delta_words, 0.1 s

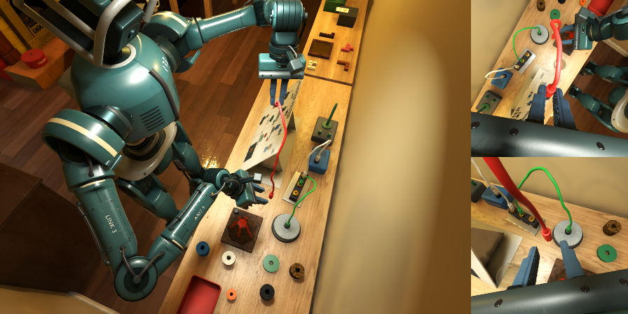R 78 782 339, 66 75 8, 19 -7 -98, 34. L 107 509 505, 0 97 -24, -100 0 3, 13. Base. Camera 996, -1 85 53, 100 1 0

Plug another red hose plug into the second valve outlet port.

R right 13 down 1 away 4 tipaway 0 close 3 L right 0 tipaway 0 close 13
